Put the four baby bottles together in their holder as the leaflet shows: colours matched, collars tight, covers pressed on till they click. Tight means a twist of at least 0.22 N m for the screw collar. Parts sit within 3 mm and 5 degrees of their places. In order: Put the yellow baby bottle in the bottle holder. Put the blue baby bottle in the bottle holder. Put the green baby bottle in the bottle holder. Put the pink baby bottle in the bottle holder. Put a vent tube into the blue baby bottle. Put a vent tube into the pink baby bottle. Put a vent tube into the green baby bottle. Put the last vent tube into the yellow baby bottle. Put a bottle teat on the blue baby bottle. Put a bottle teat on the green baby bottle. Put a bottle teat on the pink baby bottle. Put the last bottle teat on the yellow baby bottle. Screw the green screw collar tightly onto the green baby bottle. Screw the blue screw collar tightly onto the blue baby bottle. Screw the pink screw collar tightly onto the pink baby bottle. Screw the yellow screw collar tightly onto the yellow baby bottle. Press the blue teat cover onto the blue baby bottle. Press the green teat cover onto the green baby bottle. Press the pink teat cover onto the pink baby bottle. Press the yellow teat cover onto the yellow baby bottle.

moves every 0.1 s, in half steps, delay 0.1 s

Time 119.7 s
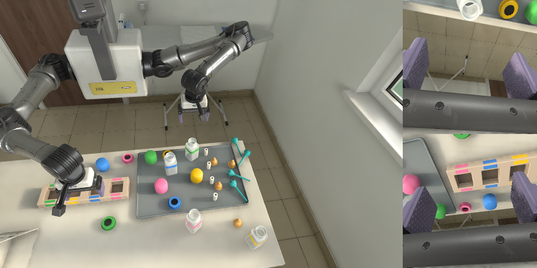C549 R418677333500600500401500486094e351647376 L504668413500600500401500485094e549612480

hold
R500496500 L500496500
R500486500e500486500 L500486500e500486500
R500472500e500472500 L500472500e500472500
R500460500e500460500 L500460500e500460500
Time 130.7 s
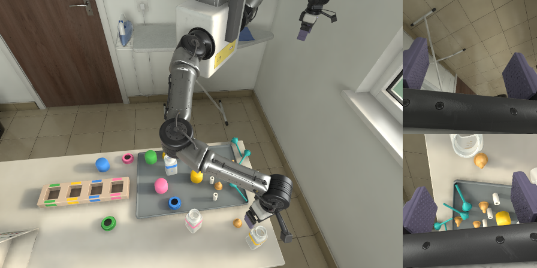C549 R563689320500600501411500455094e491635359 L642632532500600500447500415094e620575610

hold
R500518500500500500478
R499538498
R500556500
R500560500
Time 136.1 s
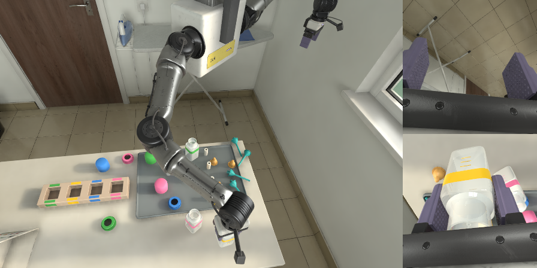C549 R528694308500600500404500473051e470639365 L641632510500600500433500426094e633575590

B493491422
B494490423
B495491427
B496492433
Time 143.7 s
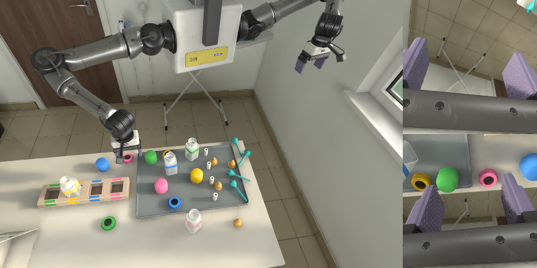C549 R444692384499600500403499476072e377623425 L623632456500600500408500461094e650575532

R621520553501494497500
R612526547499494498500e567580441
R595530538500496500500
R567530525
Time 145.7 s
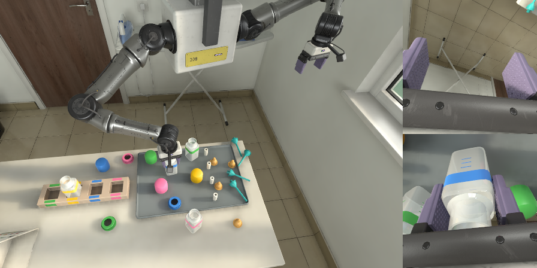C549 R480717391500600501404500471052e402655408 L623632456500600500408500461094e650575532

R500480500
R498460501
R496440498498500501490
R499434498
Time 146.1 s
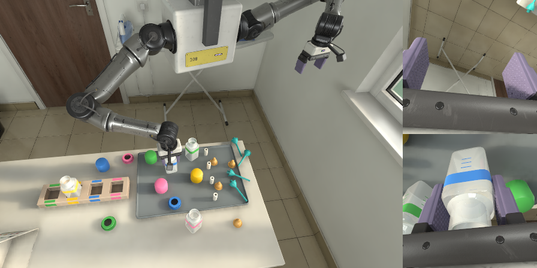C549 R480712391500600501404500471051e401653408 L623632456500600500408500461094e650575532

R500446500500500500500
R501466502
R501486502
R500496500
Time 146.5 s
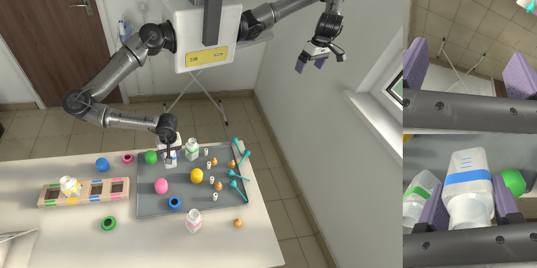C549 R480702391500600501404500471051e400649407 L623632456500600500408500461094e650575532

hold
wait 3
R477490493500502500500
R449484484500504500500
R411484472500506500500
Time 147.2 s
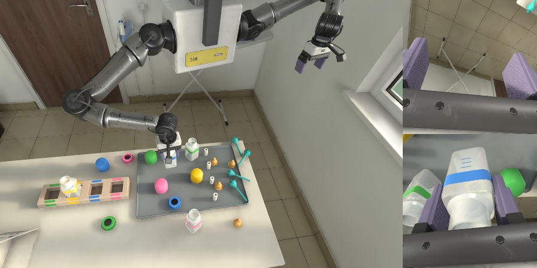C549 R479701390500600501404500472051e399648407 L624632456500600500408500461094e650575532

R385492464500506500500
R370500459500508500500
R365506458500508500500
R364506456500508500500
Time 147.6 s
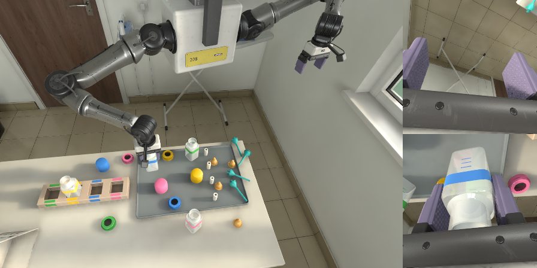C549 R457699383500600501403500476051e385635417 L623632456500600500408500461094e650576532

R364506456500506500500
R365506455498506501500
R367506454498508501500
R373508455498508501500
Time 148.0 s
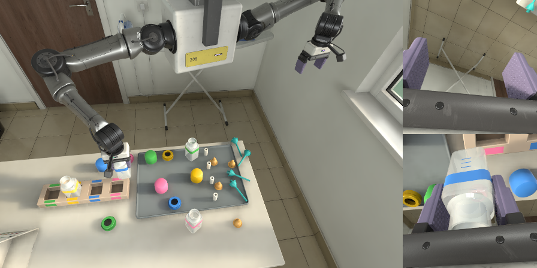C549 R429701374500600501402501481051e376622427 L623632456500600500408500461094e650576532

R382514459500506500500
R411520469501506502500
R445522482
R477516493
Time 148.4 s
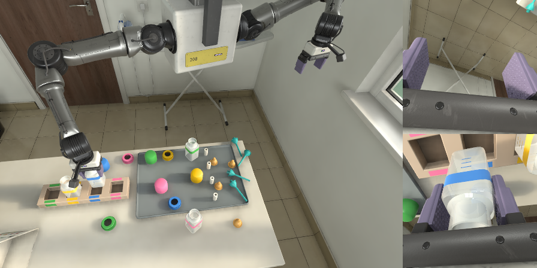C549 R405704365500600501401501486051e375618430 L623632456500600500408500461094e650575532

hold
hold
hold
hold
R503502486
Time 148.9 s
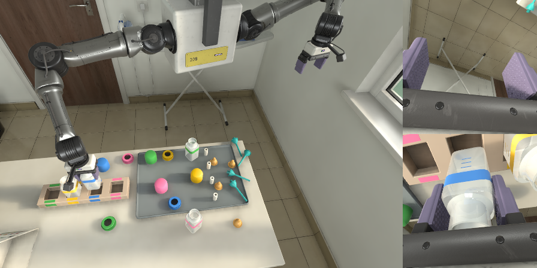C549 R402706364500600501401500486051e375618430 L623632456500600500408500461094e650575532

R504504476499500498500
R505514481
R502524492
R502536499
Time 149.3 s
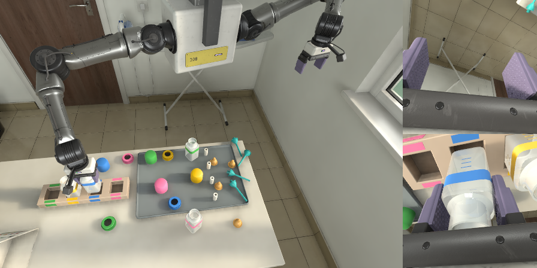C549 R403707361501600501401501486051e376621428 L623632456500600500408500461094e650575532

R500540500
R503536501
R501528502
R501516502
